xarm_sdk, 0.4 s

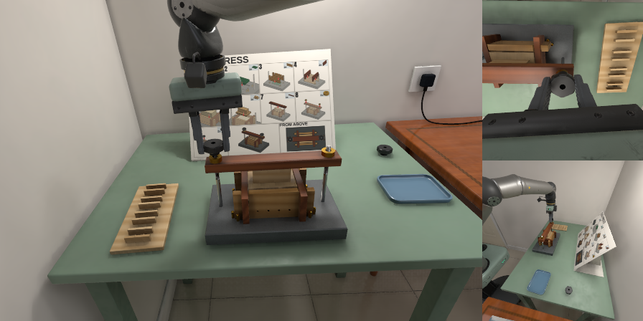R 425 437 935, 0 0 -100, -9 100 0, 35. Base. Camera -19 381 1156, 87 2 -50, -1 -100 -6
arm.set_servo_cartesian([424.7, 437.4, 934.7, -179.7, -0.1, -174.9])
arm.set_gripper_position(269)
base.move(0.0, 0.0, 0.0)

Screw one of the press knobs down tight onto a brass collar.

arm.set_servo_cartesian([424.9, 438.1, 936.6, -179.9, 0.0, -174.9])
arm.set_gripper_position(212)
